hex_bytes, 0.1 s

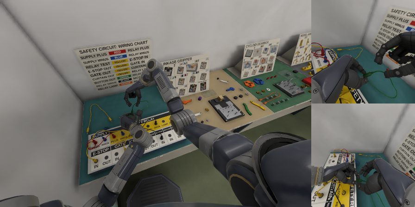R -127 506 396, -5 88 -47, -100 0 10, 24, tips 15 27 125, 24 66 125, 6 66 125, -10 40 66, -21 39 60. L -149 580 373, 8 57 82, 100 0 -10, 2, tips 13 -34 125, 16 -57 125, 7 -45 63, -10 -43 56, -22 -42 51. Base. Head -11 52. Camera 708, 0 78 62, 100 0 0

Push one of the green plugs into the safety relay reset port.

800800800800800800BED800800800800800800800800800800800800800800800800800800800800800FFF800800800800800800800800800800800800800800800800800800800800
